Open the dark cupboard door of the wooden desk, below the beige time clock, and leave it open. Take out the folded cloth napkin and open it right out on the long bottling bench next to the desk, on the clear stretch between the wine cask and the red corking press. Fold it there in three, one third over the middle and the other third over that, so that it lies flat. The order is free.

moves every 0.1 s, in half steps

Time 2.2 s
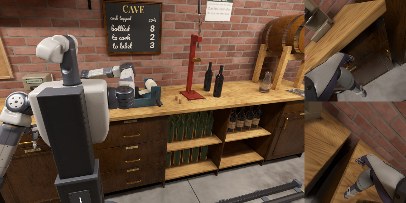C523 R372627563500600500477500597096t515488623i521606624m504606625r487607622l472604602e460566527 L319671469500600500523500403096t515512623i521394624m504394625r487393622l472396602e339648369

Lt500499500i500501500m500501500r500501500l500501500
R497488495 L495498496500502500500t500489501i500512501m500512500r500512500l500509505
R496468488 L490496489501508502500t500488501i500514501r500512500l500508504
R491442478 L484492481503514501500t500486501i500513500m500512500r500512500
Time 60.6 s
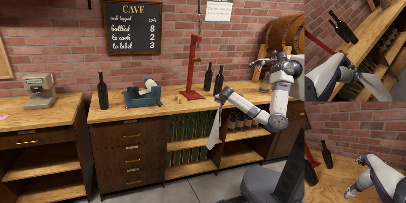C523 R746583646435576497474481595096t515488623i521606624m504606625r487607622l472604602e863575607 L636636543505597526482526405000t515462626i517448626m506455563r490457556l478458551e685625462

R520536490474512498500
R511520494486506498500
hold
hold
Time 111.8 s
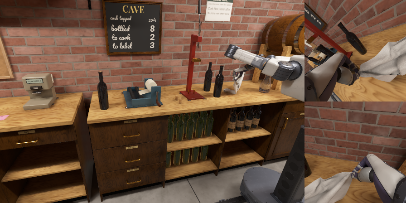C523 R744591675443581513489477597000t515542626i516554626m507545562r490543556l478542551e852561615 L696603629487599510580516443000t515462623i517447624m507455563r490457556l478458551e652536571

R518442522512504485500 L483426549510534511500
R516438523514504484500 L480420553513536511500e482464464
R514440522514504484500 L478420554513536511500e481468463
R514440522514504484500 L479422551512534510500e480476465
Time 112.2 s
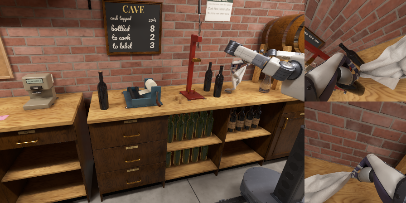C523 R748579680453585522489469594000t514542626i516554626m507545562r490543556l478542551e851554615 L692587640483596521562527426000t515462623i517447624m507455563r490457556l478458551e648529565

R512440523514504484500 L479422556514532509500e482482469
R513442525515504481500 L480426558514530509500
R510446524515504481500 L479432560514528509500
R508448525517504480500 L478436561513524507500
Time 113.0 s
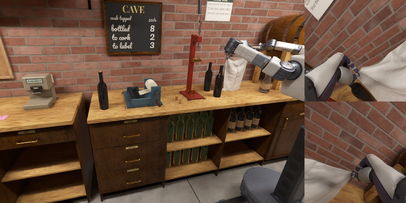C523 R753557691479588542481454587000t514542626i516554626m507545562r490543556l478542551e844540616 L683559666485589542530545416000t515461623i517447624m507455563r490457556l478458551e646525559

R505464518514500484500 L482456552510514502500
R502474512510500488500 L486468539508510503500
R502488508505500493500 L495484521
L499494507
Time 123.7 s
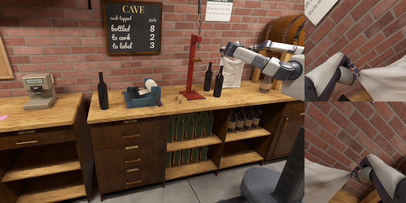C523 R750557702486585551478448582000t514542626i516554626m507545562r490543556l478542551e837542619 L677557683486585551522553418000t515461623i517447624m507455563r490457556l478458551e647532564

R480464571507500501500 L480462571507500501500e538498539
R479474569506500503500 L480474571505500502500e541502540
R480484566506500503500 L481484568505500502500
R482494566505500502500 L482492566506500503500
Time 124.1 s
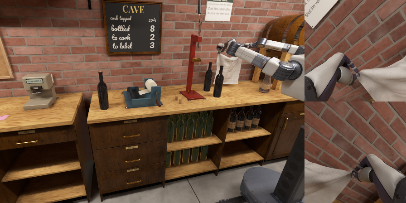C523 R746552717485583554478444580000t514542626i516554626m507545562r490543556l478542551e825541621 L674552697486583554521555420000t515461623i517447624m507455563r490457556l478458551e655532573

R482498566507500501500 L481498564508498503500
R482500557 L484500556
R486502543505500502500 L488500542504500500500
R493500526 L491498527
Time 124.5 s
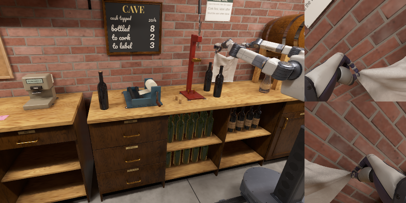C523 R743552727485581556478442579000t514542626i516554626m507545562r490543556l478542551e813543622 L671552707485581556521558421000t515461623i517447624m507455563r490457556l478458551e664536580

R498500510 L497500511503500501500
R501498502
hold
hold
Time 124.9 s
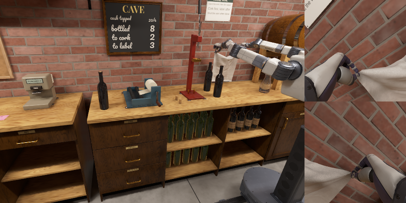C523 R743552728484581557479441578000t514542626i516554626m507545562r490543556l478542551e811543622 L671552708485581557521559422000t515461623i517447624m507455563r490457556l478458551e666537581

hold
hold
hold
hold
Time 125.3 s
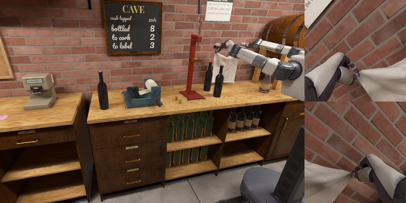C523 R743552728484581557479441578000t514542626i516554626m507545562r490543556l478542551e811543622 L671552709485581557521559422000t515461623i517447624m507455563r490457556l478458551e666537581

hold
hold
hold
hold
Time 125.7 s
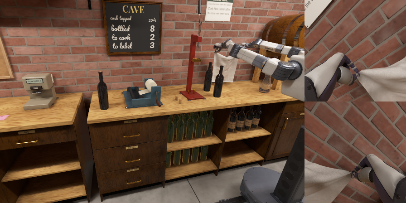C523 R743552728484581557479441578000t514542626i516554626m507545562r490543556l478542551e811543622 L671552709485581557521559422000t515461623i517447624m507455563r490457556l478458551e666537581

hold
hold
hold
hold
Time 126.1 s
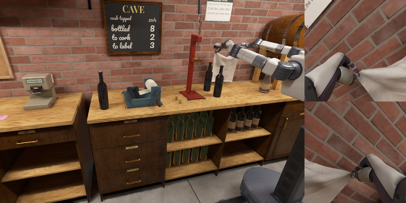C523 R743552728484581557479441578000t514542626i516554626m507545562r490543556l478542551e811543622 L671552709485581557521559422000t515461623i517447624m507455563r490457556l478458551e666537581

hold
hold
hold
hold
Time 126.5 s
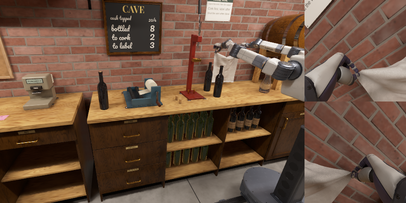C523 R743552728484581557479441578000t514542626i516554626m507545562r490543556l478542551e811543622 L671552709485581557521559422000t515461623i517447624m507455563r490457556l478458551e666537581

hold
hold
hold
hold
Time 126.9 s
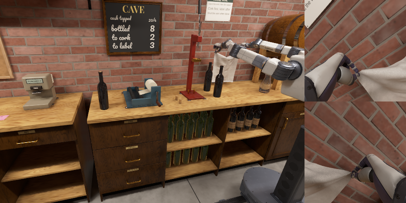C523 R743552728484581557479441578000t514542626i516554626m507545562r490543556l478542551e811543622 L671552709485581557521559422000t515461623i517447624m507455563r490457556l478458551e666537581

hold
hold
hold
hold
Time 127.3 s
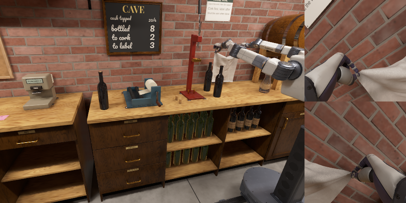C523 R743552728484581557479441578000t514542626i516554626m507545562r490543556l478542551e811543622 L671552709485581557521559422000t515461623i517447624m507455563r490457556l478458551e666537581

hold
hold
hold
hold
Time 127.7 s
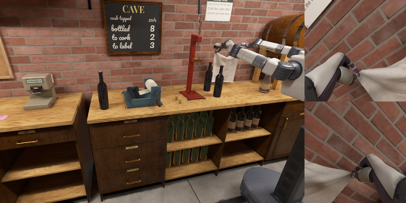C523 R743552728484581557479441578000t514542626i516554626m507545562r490543556l478542551e811543622 L671552709485581557521559422000t515461623i517447624m507455563r490457556l478458551e666537581

hold
hold
hold
hold
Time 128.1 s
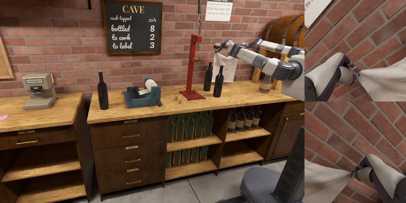C523 R743552728484581557479441578000t514542626i516554626m507545562r490543556l478542551e811543622 L671552709485581557521559422000t515461623i517447624m507455563r490457556l478458551e666537581

hold
hold
hold
hold
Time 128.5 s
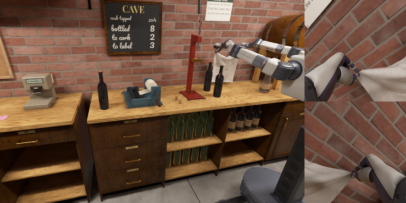C523 R743552728484581557479441578000t514542626i516554626m507545562r490543556l478542551e811543622 L671552709485581557521559422000t515461623i517447624m507455563r490457556l478458551e666537581

hold
R504512498 L499512498
R508526494497502499500 L498526492497500499500
R513542482e538510503 L500542478495500498500e474504484
R517548467495500498500 L503548462495500498500e459500474
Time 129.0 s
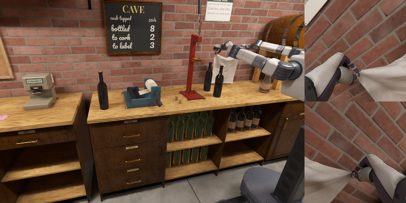C523 R744556727485582556479442579000t514542626i516554626m507545562r490543556l478542551e815545622 L670556707485582556521558421000t515461623i517447624m507455563r490457556l478458551e663538580

R521548449495500498500 L510546445495500498500
R522542434492500497500 L515542434493500499500
R523538427492500497500 L519536427492500497500
R522536425492500497500 L520536425492500497500e454500459
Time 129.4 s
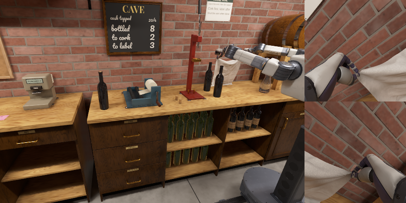C523 R748566714486584552478446581000t514542626i516554626m507545562r490543556l478542551e829547621 L673565694486584552522554419000t515461623i517447624m507455563r490457556l478458551e652538572

R522540425492500497500 L520540425492500497500e458498459
R522546425492500497500 L520548425492500497500e462504461
R522556425492500497500 L520556425492500497500e463514463
R522564425492500497500 L520562425492500497500e467518467
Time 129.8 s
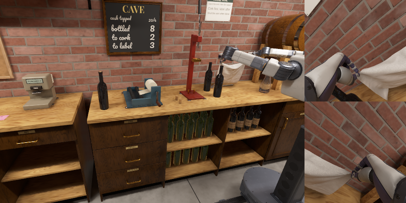C523 R753575698488587548478450584000t514542626i516554626m507545562r490543556l478542551e841550619 L677575678487587548523550416000t515461623i517447624m507455563r490457556l478458551e644539564

R521568428492500497500 L519568427493500499500e472520472
R520572429493500499500 L520574429493500499500e476524476
R520574429493500499500 L520574429492500497500e476528474
R520574429492500497500 L520574429492500497500e479526477
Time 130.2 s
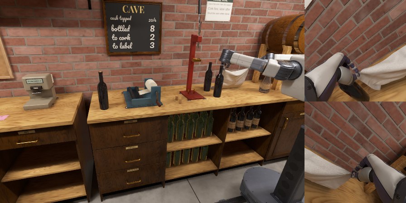C523 R757590683488589544477454586000t514542626i516554626m507545562r490543556l478542551e849556616 L681590663488589544523546414000t515461623i517447624m507455563r490457556l478458551e638544558

R520572429492500497500 L520572429493500499500
R518572430492500497500e526526489 L520574429493500499500e493516490
R520576429e525526487 L520574429492500497500e487532484
R521574431495500498500 L520572429492500497500e483540480
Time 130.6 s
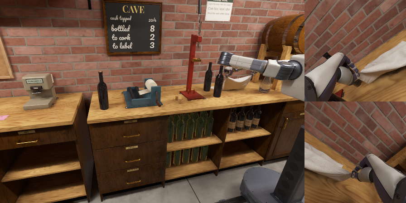C523 R761605668489591540477458588000t514542626i516554626m507545562r490543556l478542551e854562614 L685604648489591540524541412000t515461623i517447624m507455563r490457556l478458551e635549554

R521574428492500497500 L519576427e487540484
R520572429492500497500 L520572429495500498500
R518570430495500498500 L519570432493502499500
R518572430495500498500 L519570432492500497500
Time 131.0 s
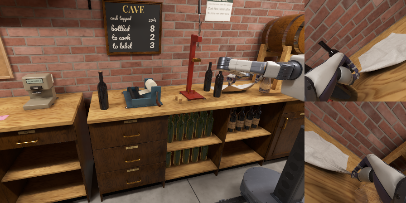C523 R765620653490593536476462590000t514542626i516554626m507545562r490543556l478542551e858569611 L689620633490593536524537410000t515461623i517447624m507455563r490457556l478458551e632558551

R519562436495500498500 L518562434495500498500
R518554439495500498500e510526488 L518554439e498530496
R517548442e511522490 L515546443497500499500
R517542446e506522490 L515540447
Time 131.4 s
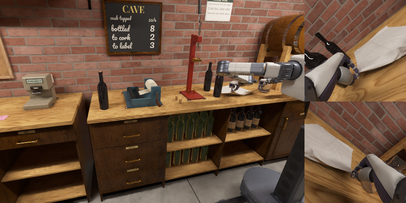C523 R769632640491594534476465591000t514542626i516554626m507545562r490543556l478542551e860576608 L692631620491594534524535410000t515461623i517447624m507455563r490457556l478458551e632564549

R515536451 L513536451
R512530453 L512530453
R511528456 L511528456
R510526459 L510526459
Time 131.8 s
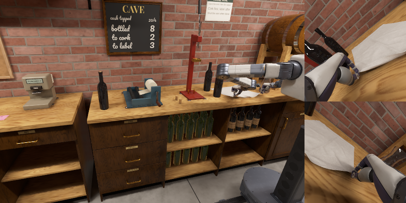C523 R771638630491594533476465591000t514542626i516554626m507545562r490543556l478542551e862581606 L695638610491594533525534409000t515461623i517447624m507455563r490457556l478458551e631570548

R513524464 L510524463
R511522465e502514495 L509524466e503516501
R507518474 L507518474
R504514482 L506512481
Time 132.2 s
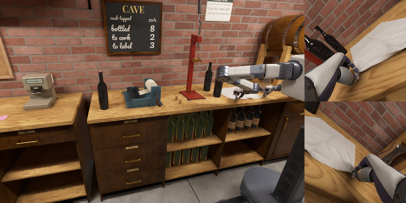C523 R774643623491594534476465591000t514542626i516554626m507545562r490543556l478542551e862584605 L697642603491594533525534409000t515461623i517447624m507455563r490457556l478458551e632574547

R503506492 L503506489
L501502497
R500500500
hold
hold
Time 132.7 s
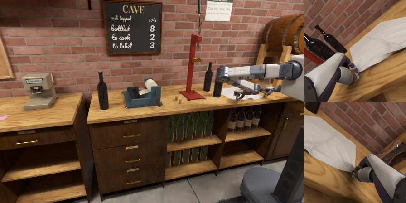C523 R774643622491594533476465591000t514542626i516554626m507545562r490543556l478542551e862585605 L697643602491594533525534409000t515461623i517447624m507455563r490457556l478458551e632575547

R502500495497500499500 L500500500
R503500489496502500500 L502500499
R506500481495504498500 L501502497497500499500
R509502478495506498500
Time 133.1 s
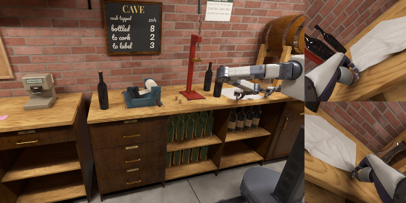C523 R775643620492595531477468592000t514542626i516554626m507545562r490543556l478542551e862585604 L697643601491594532525534409000t515461623i517447624m507455563r490457556l478458551e632575547

R508500480495506498500 L502500499
R506500486495504498500 L502500499
R503500492
L500500500498500501500
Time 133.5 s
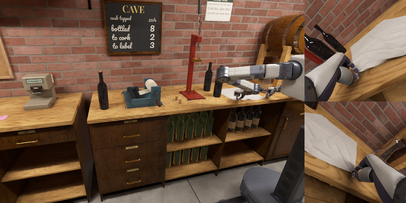C523 R776644617494596528480471594000t514542626i516554626m507545562r490543556l478542551e862586604 L697644601491594532525533409000t515461623i517447624m507455563r490457556l478458551e632575547

L500500500
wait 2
Rt501513496i502486495m500500501r500500501l500500501 Lt500495499i500503499r500500501l500500501
Rt501501498i500498498m500499505r500498503l500500503 Lt500503500i499495500m500500503r500500503
Rt501487499i499511499m500498510r500498505l501498506 Lt500512501i499486501m500503506r500502508l501501504
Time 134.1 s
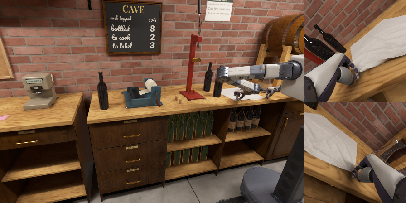C523 R776644617494596528480471594000t514541625i516555626m507544566r490542558l478542553e862586604 L697644601491595531525532409000t515462623i516445624m507455565r490458558l478458552e632575548

Rt501482499i499515499m500500508r500498508l501498507 Lt500515501i499484501m500501506r500501506l501502505
Rt501482499i499516499 Li499488501r500501503
Rt500487499i499508500m500500502r500500504l500499503 Lt500509501m500500502r500500502
Rt500490500r500500502 Lt500508501m499500502r500500502l500500502
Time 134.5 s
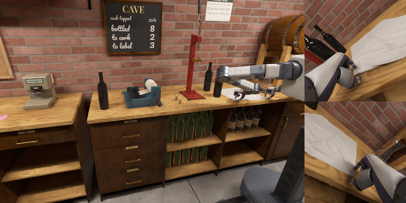C523 R776643617494596528480471594016t515526623i515570625m507544573r490540565l479539559e862586604 L697643601491595531525533409013t515472623i515431625m507457570r490459563l479460556e632574548

Rt500491501 Lt500508501m499500502r500500502
Rm500500501 Lt500508501m500500502r500500502l500500502
Rt499492501 Lt500508501m500500502r500501501
Lt500508501m500500502r500501501
Rt499493501 Lt500509501l500501501
R502498499t499494502 L501500497499502498500m500499501
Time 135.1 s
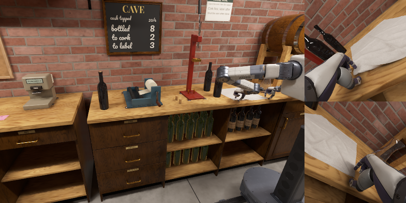C523 R776643617494596528480471594019t515523623i515570625m507544574r490540566l478539559e862586604 L697643601491595531525533409016t515475623i515430625m506457573r490460566l478460559e632574548

R501490497497500499500 L500490496496502497500t499509502
R500474500493498499500e505476506 L499476498492500497500l501500500
R497456508490498498500t500501500e507462510 L497460504487500497500t500501501
R493444522487498497500t500505499e505450513 L497448515485500497500t501495499
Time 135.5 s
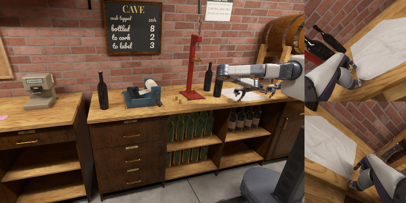C523 R776637618495597523479476595024t514519625i515570625m507544574r490540566l478539559e863582605 L697637601493597525525526407024t515482625i515430625m506456574r490460566l479461559e631570546

R484440538485496497500t501505499e498448514 L493442531484500495500t501494499
R477438555484496495500 L488438547482500496500t500495499
R471436567482498496500t500502500 L485436557481500494500
R468436573482498496500t500501500 L486434564481500494500
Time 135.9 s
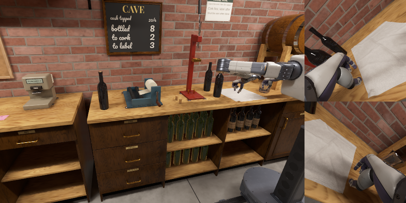C523 R771624629497599511476488596019t515523624i515570625m507544574r490540566l478539559e862571609 L695625610497599513525513404018t515477624i515430625m506456574r490460566l479461559e630559546

R468436573482496496500 L485434566481500494500e510438515
R472444564485496497500 L487440558482500496500
R478456549487498497500 L490454546487500496500
R487472531492500497500 L494472528491500496500
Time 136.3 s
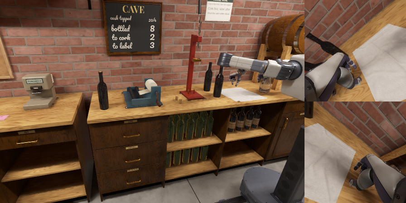C523 R766613641499600501474499597019t515523624i515570625m507544574r490540566l478539559e857564612 L693614621500600501526501403018t515476624i515430625m506456574r490460566l479461559e632549549

R493488513 L497488513
R498498501500500500500
hold
hold
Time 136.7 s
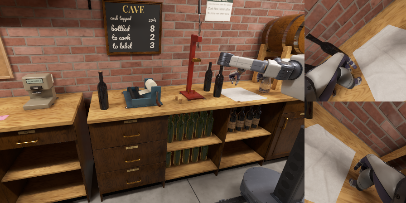C523 R765613641500600500474500597019t515523624i515570625m507544574r490540566l478539559e856563613 L693613622501600500525500403018t515476624i515430625m506456574r490460566l479461559e632548549

R501500502 L500500500
hold
R497504511 L496504509499500503500
R493512526501500497500e488498506 L490512525498500505500
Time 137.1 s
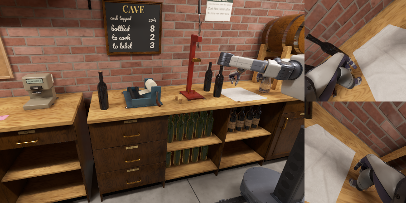C523 R765613643500600500474500597019t515523624i515570625m507544574r490540566l478539559e856563613 L692613623500600500526500403018t515476624i515430625m506456574r490460566l479461559e632548550

R487524549501500493500e473496514 L483524549497500506500
R480534575502500490500 L475534574497500508500
R476540589503500489500 L470540585497500511500e530510550
R473540592503498489500 L470540590497500511500e534510552
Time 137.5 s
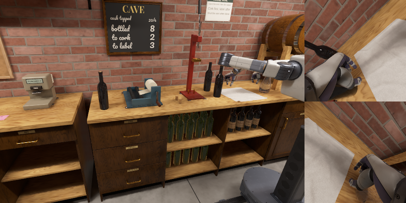C523 R761620658507600501474501597019t515523624i515570625m507544574r490540566l478539559e848564617 L687620638493600497525499403018t515476624i515430625m506456574r490460566l479461559e637550558

R475540592503498489500 L469540588497498511500e540512556
R477540591503500489500 L469540588497498513500
R476542589503500489500 L469540588497500513500
R473542591503500489500 L470540590497500511500
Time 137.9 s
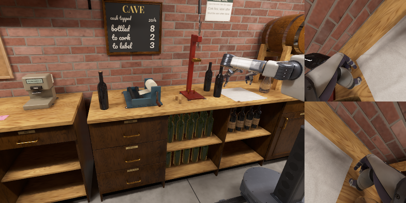C523 R757628677515599502474502596019t515523624i515570625m507544574r490540566l478539559e835567621 L681628656485599494526498403018t515476624i515430625m506456574r490460566l479461559e646554569

R473540592503500489500 L469540588498500510500
R475540592505500488500e412518507 L470540590499498512500e562530556
R479536581504500491500e416516503 L472534577499500512500e562528551
R481528564505500493500e428514499 L480526562498500510500
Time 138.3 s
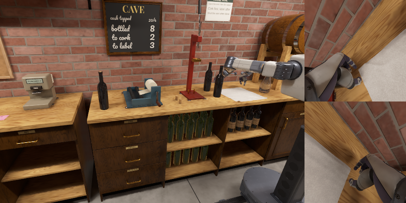C523 R753636695522597504474502597019t515523624i515570625m507544574r490540566l478539559e818570622 L675636673478597492527498404018t515476624i515430625m506456574r490460566l479461559e658560580

R491518539503500494500 L486518539
R495508516
hold
hold
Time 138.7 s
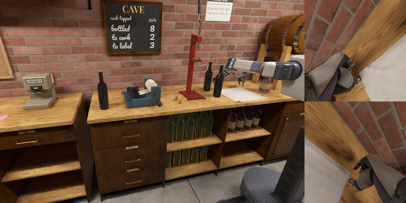C523 R752637698524597505474501596019t515523624i515570625m507544574r490540566l478539559e811572622 L673637676477597492527498404018t515476624i515430625m506456574r490460566l479461559e663563583

L500500500
R500502500
R499510498 L500510500
R498518496499498503500 L502518499
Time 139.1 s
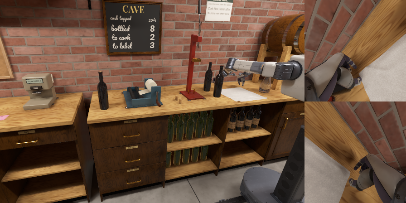C523 R752639698524597505474501596019t515523624i515570625m507544574r490540566l478539559e811572622 L673638676477597492527498404018t515476624i515430625m506456574r490460566l479461559e663563583

R498526496 L502526499500498500500
R500528500 L502528499
R498524501 L500526500
R500518500 L500520500
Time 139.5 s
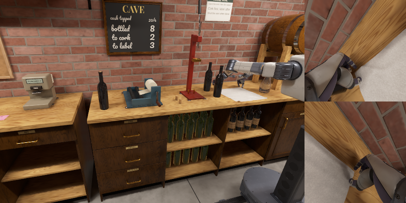C523 R751644698523597505473501596019t515523624i515570625m507544574r490540566l478539559e811575621 L674644676477597492528498404018t515476624i515430625m506456574r490460566l479461559e664566583

R499510498
hold
R500500500 L500500500
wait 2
L500502500
